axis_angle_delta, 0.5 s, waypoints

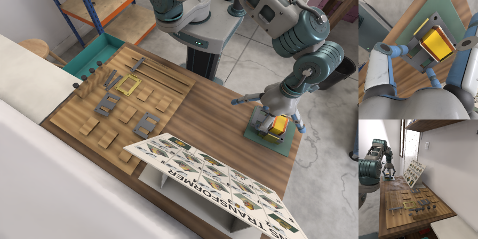R 371 460 73, 1 0 -100, 100 4 1, 72, tips 0 -46 157, 127 0 136, 0 45 158, -112 0 148. Base. Camera 758 335 617, -37 -21 -91, -51 86 1

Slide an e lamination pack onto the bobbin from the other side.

position: 0.0 -0.2 0.1; rotation: 0.23 -0.07 -0.97 0.1; gripper: 5.7; thumb: 0.0 3.2 -1.1; index: 0.0 0.0 0.0; middle: 0.0 -5.0 -2.6; ring: 0.0 0.0 0.0
base: 0.0 0.0 0.0
